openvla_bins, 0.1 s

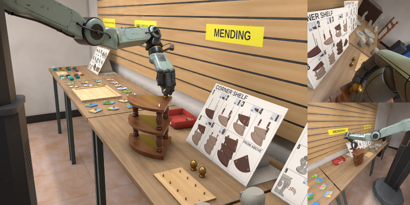R 54 -52 1312, 1 96 29, 36 26 -89, 20, tips 19 35 149, 31 74 150, 8 76 150, -13 51 68. Base. Camera 576, 0 -96 -29

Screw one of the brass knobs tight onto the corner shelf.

128 128 128 128 129 128 12 128 128 128 128 128 128 128 128 128 128 128 128 128 128 128
